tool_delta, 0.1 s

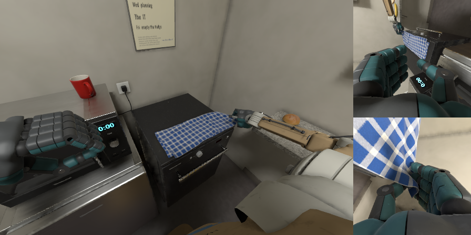R 467 570 691, 16 59 79, 17 -81 56, 0, tips 0 -13 180, 43 7 184, 14 7 184, -14 7 184, -43 7 184. L -238 264 204, 69 52 51, -38 86 -35, 26, tips 0 27 180, 43 -24 183, 14 -24 183, -14 -24 183, -43 -24 183. Head -31 39. Camera 604, 0 63 77, 100 0 0

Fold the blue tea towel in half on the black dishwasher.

R500500500500500500500t500523488i500490495m500490495r500490495l500490495 L500500500500500500501t500500500m500499500r500500500 E500500
